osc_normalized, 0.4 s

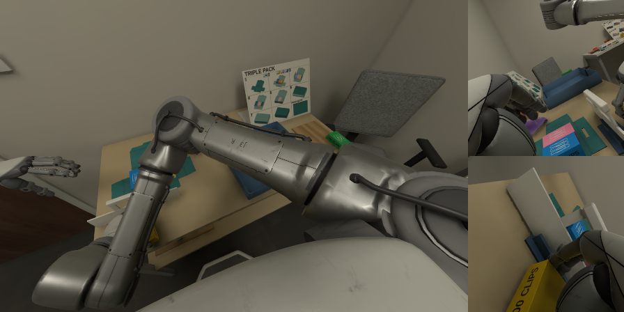R 356 211 35, 10 -36 -93, 97 25 0, 89, tips 10 -1 135, 26 105 136, 7 104 135, -11 44 63. L 547 401 151, -12 -50 -86, -10 86 -49, 104, tips 9 10 133, 25 -112 135, 6 -112 136, -11 -113 131. Base. Camera 126 -23 591, 59 -23 -78, -36 -93 0

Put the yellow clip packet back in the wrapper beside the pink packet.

[-0.013, -0.007, 0.273, 0.020, 0.008, 0.001, -0.43, 0.000, 0.000, 0.000, 0.000, 0.000, 0.000, 0.000, 0.000, 0.000, 0.000, 0.014, -0.007, 0.000, 0.000, 0.000, 0.000, 0.000, 0.000, -1.00, 0.000, 0.000, 0.000, 0.000, 0.000, 0.000, 0.000, 0.000, 0.000, 0.000, 0.000, 0.000, 0.000, 0.000, 0.000]
